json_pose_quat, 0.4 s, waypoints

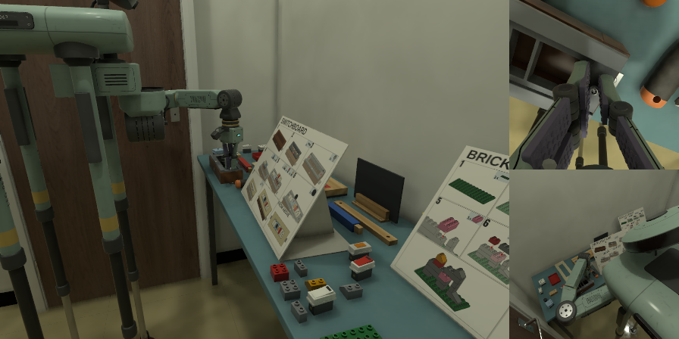R 517 102 827, 0 0 -100, 44 -90 0, 8. Base. Camera 255 -994 1184, 29 90 -32, 95 -31 -1
{"arm": {"position": [0.517, 0.102, 0.827], "rotation": [0.001, 0.974, 0.227, 0.001], "gripper": 0.008}, "base": [0.000, 0.000, 0.000]}

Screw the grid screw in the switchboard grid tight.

{"arm": {"position": [0.515, 0.104, 0.826], "rotation": [0.000, 0.897, 0.443, 0.001], "gripper": 0.023}}
